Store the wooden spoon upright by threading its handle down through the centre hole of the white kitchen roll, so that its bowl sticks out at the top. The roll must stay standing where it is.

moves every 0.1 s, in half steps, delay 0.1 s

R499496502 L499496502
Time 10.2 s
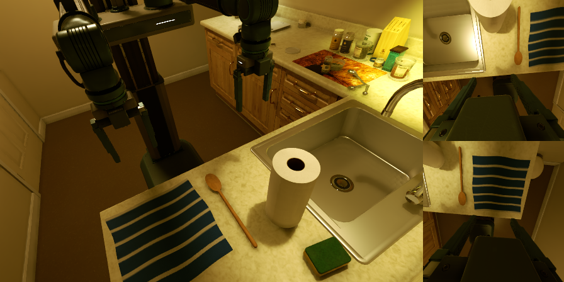C545 R447592334500600500413500451080e434529356 L521592374500600500413500451080e508529397

R511496509 L501496508494502498500
R530496521498500499500 L505494516486504495500
R551496535497500498500 L509492527477508490500
R564494545494500498500 L511488531471510488500
R572494548494500498500 L510482536467510487500
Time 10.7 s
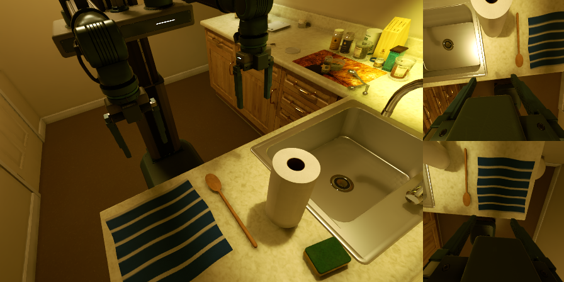C545 R455592338501600499413500451080e438529359 L522591378505599489411499455080e506529405

R573496547495500496500 L510478536467512487500
R572496544495500496500 L507474536467512484500
R571496545495500496500 L506468538467510484500
R573496547495500496500 L502464540467510487500
R573494547494500498500 L501460541467512487500
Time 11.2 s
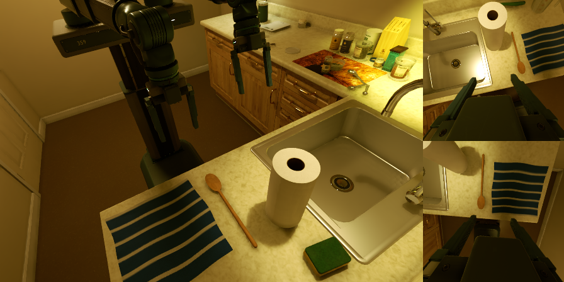C545 R474591350504600494413500451080e453529372 L524585387514590459407499464080e501529431

R564496542 L499460537471510488500
R550496534497500498500 L497466530477508490500
R530496521 L496476518485506493500
R511496509 L498486509
hold
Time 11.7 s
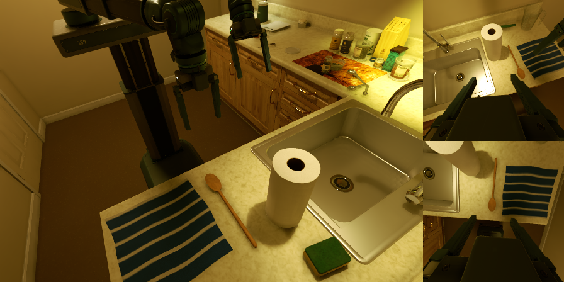C545 R487591359505599491413500451080e465529382 L525578394518579441404500472080e497529451

hold
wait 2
R499496502 L496496502
L493496502
hold
hold
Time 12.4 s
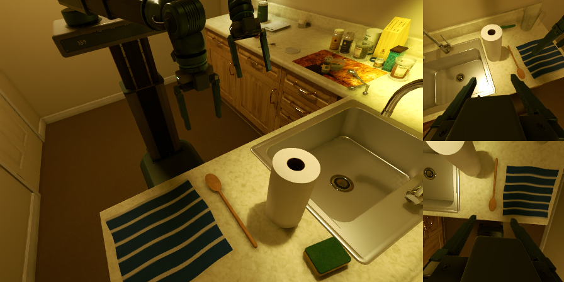C545 R487591358505599491413500451080e466529382 L524578394518579441404500472080e497529451

hold
R498498503 L499498502
R498502503 L499502502
R499512502e500516500 L498512503e500516500
R499522502e501526498 L498522503e500526500
R497532500e500536500 L499532502e500536500
R497540500e501540498 L499540502e502540497
